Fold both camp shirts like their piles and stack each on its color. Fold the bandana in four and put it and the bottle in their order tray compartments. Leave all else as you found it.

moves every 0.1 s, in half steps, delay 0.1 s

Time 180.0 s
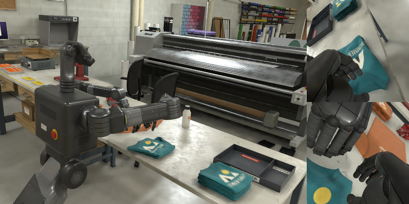C518 R503668634500600500425500566033t515523624i521571625m504571625r487571621l472574609e523605545 L477669618499600499415500553035t515478625i521428625m504428625r488427621l473425609e386620661

R477554516 L509554472
R481556515 L508556476
R486548511e487526521 L503548483
R490536507 L503536489
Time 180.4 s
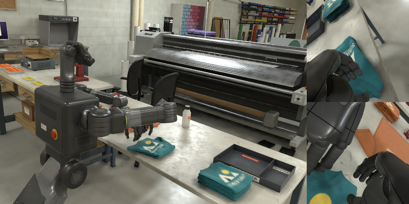C518 R499679638501600500423501564033t515523624i521571625m504571625r487571621l472574609e521612550 L479680613499600500417499555035t515478625i521428625m504428625r488427621l473425609e390625660

R494518503 L500520494
hold
hold
hold
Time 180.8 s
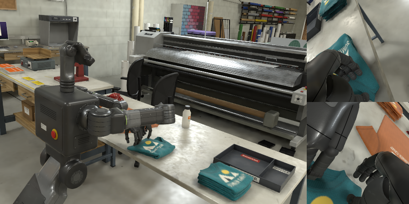C518 R498682639501600500423500564033t515523624i521571625m504571625r487571621l472574609e520613551 L479684612499600500417499555035t515478625i521428625m504428625r488427621l473425609e390627659

hold
R500500497
R502502496 L500502497
R503508494 L500506497
R503510494 L502510496
R503510494 L502510496
